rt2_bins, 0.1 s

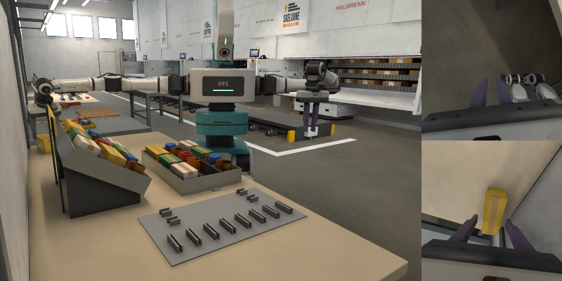R 191 -866 920, -28 -25 -93, 68 -73 0, 81. L 337 372 987, 0 0 -100, 12 -99 0, 24. Base. Camera 1594 -90 1259, -97 2 -25, 2 100 1

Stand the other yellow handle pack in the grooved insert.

0 128 128 126 128 128 128 93 128 128 128 128 128 128 207 128 128 128
